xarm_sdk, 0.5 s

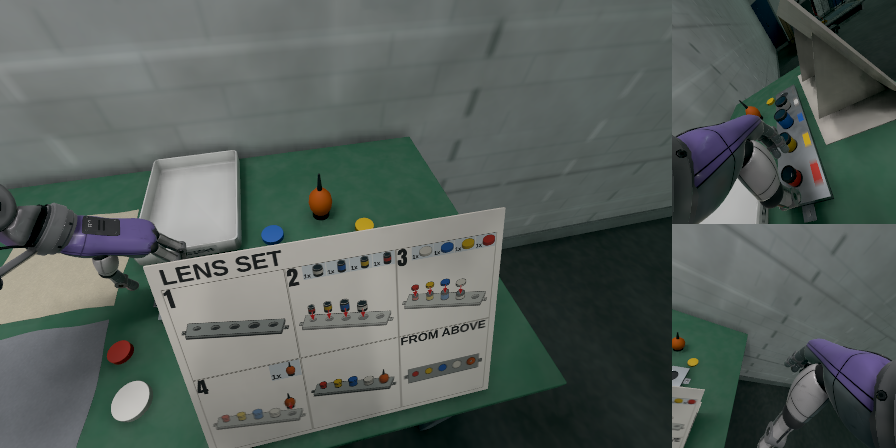R 412 -258 494, 0 0 -100, 100 0 0, 96, tips 15 -12 123, 21 106 124, 4 106 125, -13 107 122. L 327 357 105, 0 0 -100, -61 79 -1, 54, tips 15 -13 124, 23 -81 125, 6 -82 125, -10 -41 66. Base. Head 12 50. Camera 140 16 539, 63 13 -77, 21 -98 0
right.set_servo_cartesian([411.8, -257.7, 493.5, 180.0, 0.1, 90.0])
right.set_gripper_position(850)
right.move_thumb(15.0, -12.0, 123.1)
right.move_index(21.1, 105.7, 124.2)
right.move_middle(4.0, 106.2, 125.3)
right.move_ring(-12.5, 106.7, 121.6)
left.set_servo_cartesian([326.7, 357.3, 105.5, -179.7, 0.0, -142.1])
left.set_gripper_position(475)
left.move_thumb(14.6, -12.7, 124.2)
left.move_index(23.5, -81.3, 125.3)
left.move_middle(6.1, -81.5, 125.3)
left.move_ring(-10.0, -40.5, 65.8)
base.move(0.0, 0.0, 0.0)
head.move(12.0, 50.0)

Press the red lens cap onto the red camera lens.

right.set_servo_cartesian([411.3, -257.8, 493.9, 179.9, 0.2, 90.0])
right.move_thumb(14.9, -11.9, 123.1)
right.move_ring(-12.5, 106.6, 121.7)
left.set_servo_cartesian([262.0, 390.8, 85.6, -180.0, -0.4, -121.1])
left.set_gripper_position(478)
left.move_thumb(14.7, -12.5, 124.2)
left.move_index(23.3, -81.6, 125.3)
left.move_middle(6.1, -81.8, 125.3)
left.move_ring(-10.0, -40.5, 65.9)
base.move(-0.2, 0.2, 0.0)
